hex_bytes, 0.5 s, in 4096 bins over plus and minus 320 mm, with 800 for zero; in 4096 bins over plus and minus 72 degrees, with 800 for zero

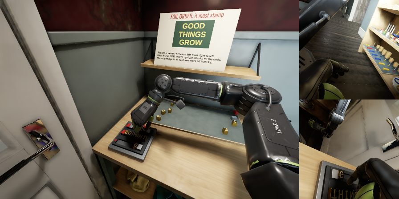R -31 371 356, -11 99 12, -72 0 -69, 22, tips 15 21 124, 15 72 126, 6 43 72, -10 41 62, -21 39 57. L -306 898 -332, -18 56 -81, -96 7 26, 96, tips 15 12 123, 21 -106 124, 4 -106 125, -13 -107 122, -28 -104 102. Base. Head -26 31. Camera 1300, 0 51 86, 100 0 0

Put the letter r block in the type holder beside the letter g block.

73C5EE812899880CEAC6B8008008008008008008007FE80680180080F7FC7FE80F800800800800800800000800800800800800800800800800800800800800800800800800800800800
